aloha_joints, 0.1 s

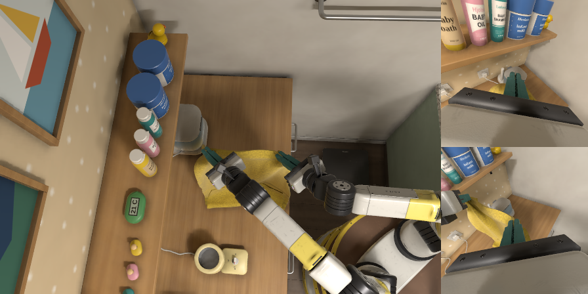R joints -75 14 -32 85 -44 54 60, 601 142 1363, 81 -1 -58, -2 -100 0, 3. L joints 40 15 38 77 -11 31 -9, 771 310 1363, 87 -1 -49, -2 -100 -1, 2. Camera 387 450 2526, 30 -15 -94, -64 -76 -8
[0.694, 0.257, 0.656, 1.339, -0.185, 0.535, -0.161, 0.02, -1.315, 0.252, -0.564, 1.476, -0.760, 0.943, 1.044, 0.02]

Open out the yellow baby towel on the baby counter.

[0.693, 0.257, 0.654, 1.339, -0.186, 0.535, -0.159, 0.00, -1.315, 0.252, -0.563, 1.476, -0.759, 0.942, 1.043, 0.00]
